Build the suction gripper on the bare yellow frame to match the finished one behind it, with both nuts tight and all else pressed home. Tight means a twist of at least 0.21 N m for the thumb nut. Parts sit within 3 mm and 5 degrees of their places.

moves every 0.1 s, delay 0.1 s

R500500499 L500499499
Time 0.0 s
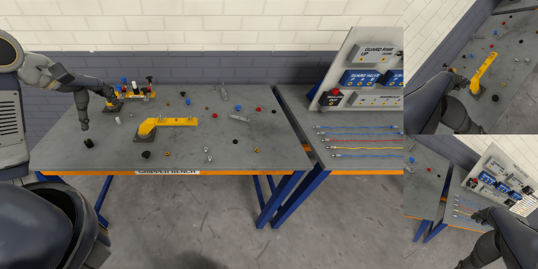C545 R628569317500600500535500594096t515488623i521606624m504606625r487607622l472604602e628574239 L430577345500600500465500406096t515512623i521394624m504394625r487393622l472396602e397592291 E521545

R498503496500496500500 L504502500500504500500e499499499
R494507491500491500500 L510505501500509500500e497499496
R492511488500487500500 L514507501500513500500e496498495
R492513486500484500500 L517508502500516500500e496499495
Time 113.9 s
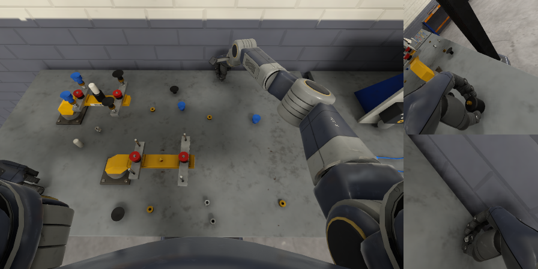C560 R522646411500600500464500593011t515533625i523558626m506560626r490540566l478539560e562581316 L367642277500600500405500532028t515475624i524432625m506432626r490460566l478461560e377560229 E500560

Rt500501499i500496499m500499499 Lt501490498i499504499m500504498l501500497
R501499498t500506498m500498498r500500499l501500499 Lr500500497l501500497
R501496498t501511496i499497498m500496497r500500497l501500497 L501496499t500493499m500505499r500500497
R501492499t501512496 L501491499i500504499r500500497l500500498
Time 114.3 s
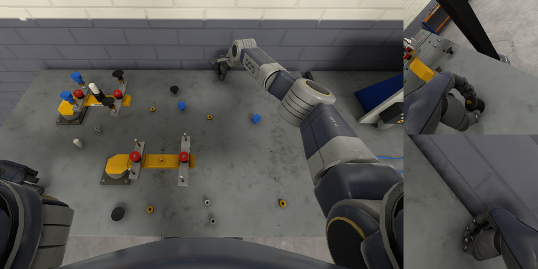C561 R522646411500600500464500593008t515534625i524555626m506559625r490540566l479539560e562581316 L367642277500600500405500532026t516473624i524432625m506432625r490460562l479461556e377560229 E500560

R501486499t501509498r500500497l501500497 L501486499t500492498r500500497l500500498
R502483498r500500497l501500497e506490502 L501483498t500491498i499505500m500505499l500500498
R502481498t500507498r500500497 L501481498t500490498r500499497l500499498
R501481499r500500497l500500498 L501481499i499505499m500506498l500499498
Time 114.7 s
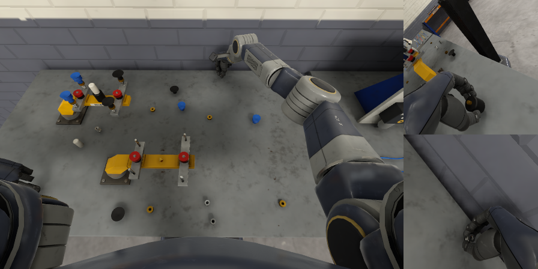C561 R522640411500600500464500593007t516535624i524555625m506559625r490540562l479539556e565577317 L367636277500600500405500532026t515473624i524433625m506432625r490460559l479461554e377557228 E500560

R501486499r500500497l500500498 L501486499
R500491498 L500491499r500499499l500499498
R501495498 L501495499
Rr500501498l500501499
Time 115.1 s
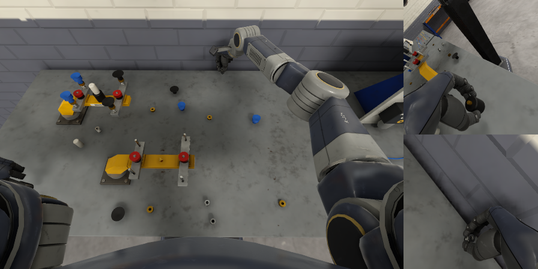C561 R522635412500600500464500593007t516535624i524555625m506559625r490540559l479539553e566576317 L367631277500600500405500532025t515474624i524433625m507433625r490459557l478459551e377555227 E500560

Lt500489497r500499499l500499500
hold
hold
Rr499501499l500501499
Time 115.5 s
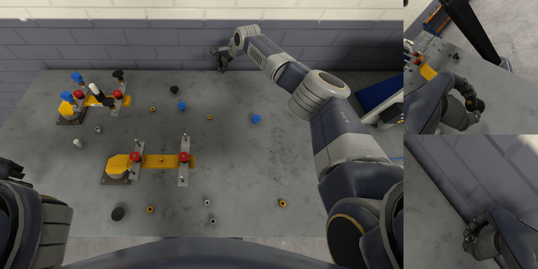C561 R522635411500600500464500593007t516535624i524555625m506559625r490541557l479540552e567576317 L367631277500600500405500532025t515473624i524433625m507433625r490458556l478458551e377555227 E500560

R499495493
R495489484
R492484472
R488483461t500509498m500494498r500501499l500501500e532495492
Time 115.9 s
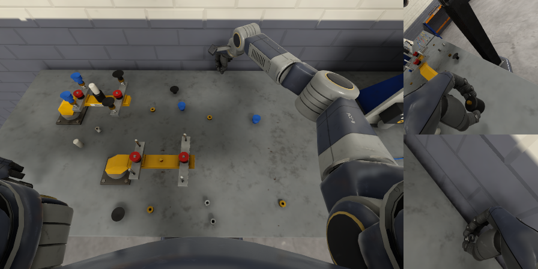C561 R520631405500600501464499593007t516535624i524555625m506559625r490542557l478541552e574575315 L367631277500600500405500532025t515473624i524433625m507433625r490458556l478458551e377555227 E500560

R485484454t500510497m500494497e530494491
R483485452500500500500t500511496i499496498m499493497r500501499e523496492
R483486452e518496493
R484486452500500500500l500500499e515495494
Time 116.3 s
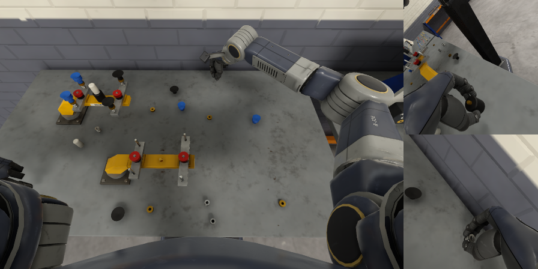C560 R513625385500600502464498593006t516536624i523555625m506559625r490543556l478542551e586573312 L367631277500600500405500532025t515473624i524433625m507433625r490458556l478458551e377555227 E500560

R484486452t500510497m500493497e512495495
R484486452e508495497
R483486452e504496499
R483486452500500500500e500495501
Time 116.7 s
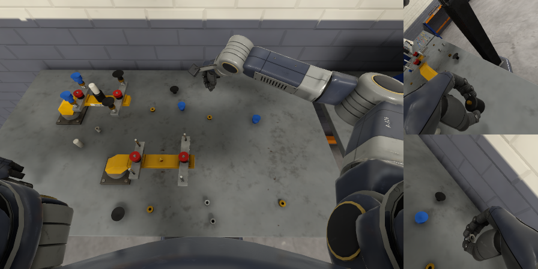C560 R507619367500600502464498593006t516536624i523555625m506559625r490543556l478542551e590572310 L367631277500600500405500532025t515473624i524433625m507433625r490458556l478458551e377555227 E500560

R483485452e496495503
R484485452e492494505
R484485453500500500500e488493507
R483485453e484492509
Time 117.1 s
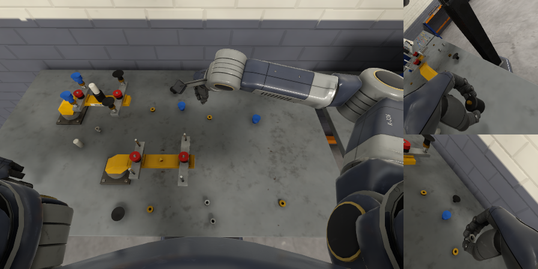C560 R499612344500600503465497594006t516536624i523555625m506559625r490543556l478542550e588569312 L367631277500600500405500532025t515473624i524433625m507433625r490458556l478458551e377555227 E500560

R483485453e480494510
R484485453e476493511
R484486453500500500500e472493512
R485487455e467493511
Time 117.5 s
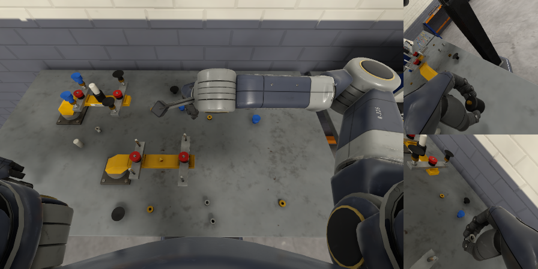C560 R492606324499600504465496594006t516536624i523555625m506559625r490543556l478542550e578566316 L367631277500600500405500532025t515473624i524433625m507433625r490458556l478458551e377555227 E500560

R487493463e470495509
R491502474
R496507485
hold
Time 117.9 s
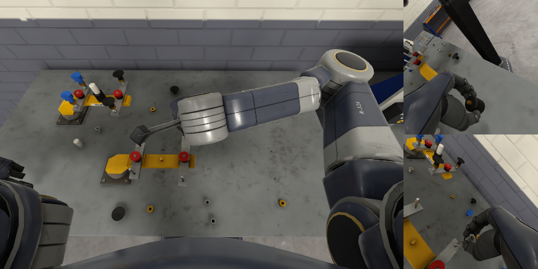C560 R488606313500600504465496594006t516536624i523555625m506559625r490543556l478542550e570565319 L367631277500600500405500532025t515473624i524433625m507433625r490458556l478458551e377555228 E500560

hold
Rt499510497i500497500
hold
hold
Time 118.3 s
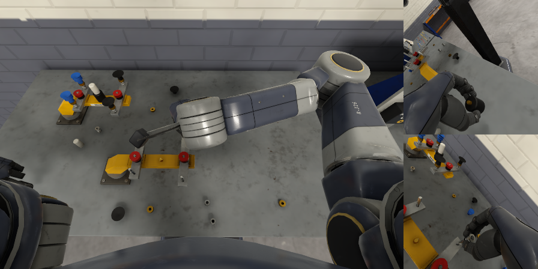C560 R488606312500600503465497594006t516536624i524554625m506559625r490543556l478542550e569566319 L367631277500600500405500532025t515473624i524433625m507433625r490458556l478458551e377555227 E500560

hold
hold
hold
L513491501500499500500e501492497
L526484503e502488493
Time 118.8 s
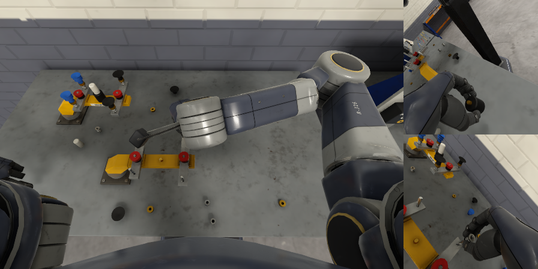C560 R488606312500600503465497594006t516536624i524554626m506559625r490543556l478542550e569566319 L367631277500600500405500532025t515473624i524433625m507433625r490458556l478458551e377555227 E500560

R502500499 L539481505500498501500e503488490
L548481507e504487489
L552481508500498500500e503488493
L552483508500497500500e502491497
